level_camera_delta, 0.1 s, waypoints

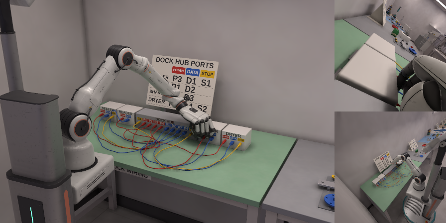R 186 800 1745, 22 97 -13, 76 -26 -60, 0, tips 22 52 153, 26 82 156, 9 64 89, -15 61 79, -31 60 72. Base. Camera 831, 0 35 94, 100 1 0

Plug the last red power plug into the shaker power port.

R500500500499501500505t501496500i499504500m500499501r500500500l501499501 B500500500
